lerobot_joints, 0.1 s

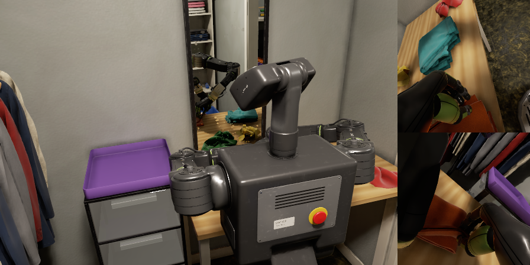R joints 79 40 -95 83 126 -53 -70, 487 -95 866, -1 14 -99, -8 99 14, 3, tips 16 40 123, 21 57 125, 4 58 125, -12 53 122, -27 55 109. L joints 73 0 -89 95 61 -71 29, 349 -157 861, -9 20 -97, -38 90 22, 8, tips 15 -35 125, 22 -59 126, 4 -57 125, -13 -59 122, -27 -60 109. Torso joints 404. Base. Camera -564 313 1580, 90 -18 -40, -22 -97 -6
{"right_j1.pos": 79.5, "right_j2.pos": 40.0, "right_j3.pos": -95.1, "right_j4.pos": 83.1, "right_j5.pos": 125.8, "right_j6.pos": -53.2, "right_j7.pos": -69.6, "right_grip.pos": 3, "right_thumb_x.pos": 15.6, "right_thumb_y.pos": 40.2, "right_thumb_z.pos": 122.8, "right_index_x.pos": 21.1, "right_index_y.pos": 57.5, "right_index_z.pos": 125.2, "right_middle_x.pos": 4.3, "right_middle_y.pos": 58.5, "right_middle_z.pos": 125.0, "right_ring_x.pos": -12.5, "right_ring_y.pos": 53.0, "right_ring_z.pos": 122.0, "right_little_x.pos": -27.4, "right_little_y.pos": 54.9, "right_little_z.pos": 108.9, "left_j1.pos": 72.8, "left_j2.pos": -0.3, "left_j3.pos": -89.0, "left_j4.pos": 95.1, "left_j5.pos": 61.3, "left_j6.pos": -71.2, "left_j7.pos": 29.5, "left_grip.pos": 8, "left_thumb_x.pos": 14.8, "left_thumb_y.pos": -35.2, "left_thumb_z.pos": 124.6, "left_index_x.pos": 21.9, "left_index_y.pos": -58.5, "left_index_z.pos": 126.0, "left_middle_x.pos": 3.9, "left_middle_y.pos": -57.5, "left_middle_z.pos": 125.3, "left_ring_x.pos": -12.6, "left_ring_y.pos": -58.9, "left_ring_z.pos": 121.9, "left_little_x.pos": -27.4, "left_little_y.pos": -59.9, "left_little_z.pos": 109.5, "t1.pos": 403.6, "forward.pos": 0.0, "left.pos": 0.0, "turn_left.pos": 0.0}

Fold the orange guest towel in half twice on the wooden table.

{"right_j1.pos": 79.8, "right_j2.pos": 39.8, "right_j3.pos": -95.0, "right_j4.pos": 83.5, "right_j5.pos": 125.6, "right_j6.pos": -53.3, "right_j7.pos": -69.0, "right_grip.pos": 0, "right_thumb_x.pos": 16.4, "right_thumb_y.pos": 51.3, "right_thumb_z.pos": 118.4, "right_index_x.pos": 20.5, "right_index_y.pos": 48.9, "right_index_z.pos": 122.0, "right_middle_x.pos": 4.5, "right_middle_y.pos": 53.8, "right_middle_z.pos": 123.1, "right_ring_x.pos": -12.4, "right_ring_y.pos": 53.6, "right_ring_z.pos": 121.9, "right_little_x.pos": -27.4, "right_little_y.pos": 54.8, "right_little_z.pos": 108.9, "left_j1.pos": 73.1, "left_j2.pos": -2.1, "left_j3.pos": -88.8, "left_j4.pos": 93.5, "left_j5.pos": 60.3, "left_j6.pos": -73.0, "left_j7.pos": 33.3, "left_grip.pos": 20, "left_thumb_x.pos": 14.8, "left_thumb_y.pos": -26.2, "left_thumb_z.pos": 124.6, "left_index_x.pos": 20.9, "left_index_y.pos": -67.4, "left_index_z.pos": 125.1, "left_middle_x.pos": 3.9, "left_middle_y.pos": -67.1, "left_middle_z.pos": 125.3, "left_ring_x.pos": -12.5, "left_ring_y.pos": -67.6, "left_ring_z.pos": 121.8, "left_little_x.pos": -27.4, "left_little_y.pos": -69.0, "left_little_z.pos": 109.5, "t1.pos": 403.6, "forward.pos": 0.1, "left.pos": 0.0, "turn_left.pos": 0.0}
